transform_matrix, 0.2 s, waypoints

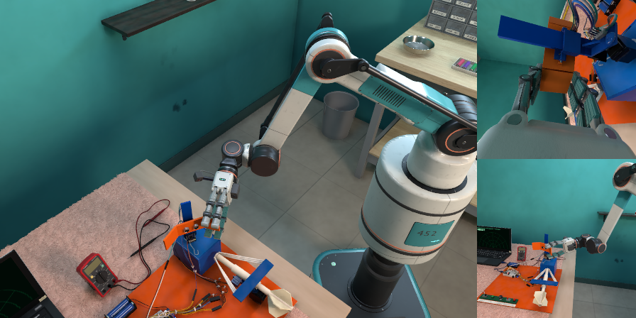R 164 -672 949, 94 -27 -19, -18 7 -98, 57. Camera 826 -641 1835, -72 4 -69, 6 100 0
matrix: -0.278 -0.179 0.944 0.164 -0.961 0.067 -0.270 -0.672 -0.015 -0.982 -0.190 0.949; gripper: 0.057

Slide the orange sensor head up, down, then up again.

matrix: -0.278 -0.178 0.944 0.164 -0.960 0.066 -0.270 -0.672 -0.014 -0.982 -0.190 0.948
